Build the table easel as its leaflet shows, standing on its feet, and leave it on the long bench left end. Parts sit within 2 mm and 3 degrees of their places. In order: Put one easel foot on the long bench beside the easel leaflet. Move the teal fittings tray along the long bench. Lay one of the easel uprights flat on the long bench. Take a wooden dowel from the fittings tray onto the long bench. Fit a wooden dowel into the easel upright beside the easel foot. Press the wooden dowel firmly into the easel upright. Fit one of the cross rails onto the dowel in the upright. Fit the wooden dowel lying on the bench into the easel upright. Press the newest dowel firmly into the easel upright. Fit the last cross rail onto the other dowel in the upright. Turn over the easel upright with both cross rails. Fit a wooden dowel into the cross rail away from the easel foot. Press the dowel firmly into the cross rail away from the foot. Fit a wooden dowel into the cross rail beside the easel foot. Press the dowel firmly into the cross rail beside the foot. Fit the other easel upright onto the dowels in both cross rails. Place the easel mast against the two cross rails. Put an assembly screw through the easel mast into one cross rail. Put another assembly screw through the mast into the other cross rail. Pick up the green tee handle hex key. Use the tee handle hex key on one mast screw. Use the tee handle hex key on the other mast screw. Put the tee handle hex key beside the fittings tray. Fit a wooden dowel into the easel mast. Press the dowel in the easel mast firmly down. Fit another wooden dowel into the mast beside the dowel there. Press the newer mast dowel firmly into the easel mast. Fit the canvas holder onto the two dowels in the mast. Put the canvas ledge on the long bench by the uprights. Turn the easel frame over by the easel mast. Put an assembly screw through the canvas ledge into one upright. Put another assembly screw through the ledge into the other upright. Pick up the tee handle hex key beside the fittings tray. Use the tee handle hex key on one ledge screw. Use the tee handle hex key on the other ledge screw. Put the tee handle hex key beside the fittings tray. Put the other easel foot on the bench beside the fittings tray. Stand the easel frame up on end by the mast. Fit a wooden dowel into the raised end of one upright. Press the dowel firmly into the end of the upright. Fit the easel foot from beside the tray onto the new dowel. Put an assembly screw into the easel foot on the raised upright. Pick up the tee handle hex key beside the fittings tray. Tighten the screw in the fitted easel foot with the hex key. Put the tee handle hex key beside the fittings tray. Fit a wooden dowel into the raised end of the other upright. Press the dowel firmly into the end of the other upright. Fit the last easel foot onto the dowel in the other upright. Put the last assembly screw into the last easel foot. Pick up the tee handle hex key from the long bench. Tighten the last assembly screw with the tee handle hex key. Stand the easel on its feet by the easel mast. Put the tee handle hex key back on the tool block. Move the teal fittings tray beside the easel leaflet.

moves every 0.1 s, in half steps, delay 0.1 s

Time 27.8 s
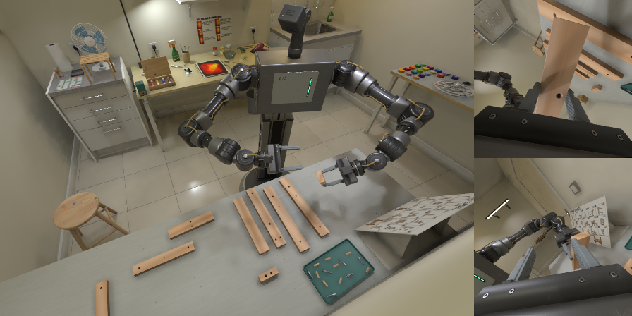C546 R560651394600501505504549413070e445656440 L591689394414551498525540412048e692640442

L573572466499504447500
L573572464497504447500
L573572466498504445500
L577572469498504445500e440468461
